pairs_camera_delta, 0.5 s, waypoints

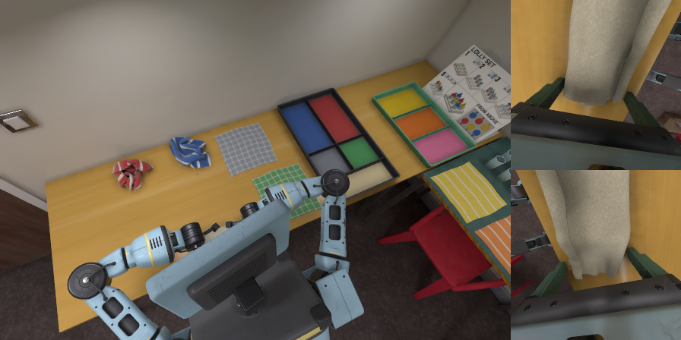R -21 255 1119, -4 46 89, -41 -82 41, 110. L -222 319 1077, -4 46 89, 40 82 -41, 110. Base. Camera 1943, 4 -46 -89

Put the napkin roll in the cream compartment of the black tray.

R: position x=-1 y=-2 z=+2 grip=-15 | L: position x=+0 y=+1 z=+2 rotation rx=+0.1 ry=+0.0 rz=+0.0 grip=-14 | base forward=+0 left=+0 turn_left=+0.0
